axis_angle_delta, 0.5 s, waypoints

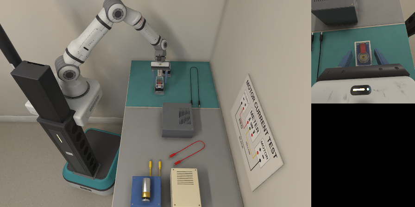R 291 -459 89, -57 -14 -81, -25 97 0, 68. Base. Camera -666 -679 1045, 62 16 -77, 26 -97 1

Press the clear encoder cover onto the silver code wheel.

position: 0.4 0.1 4.1; rotation: -0.16 -0.98 0.08 0.3; gripper: 10.8
base: -0.1 0.0 0.0
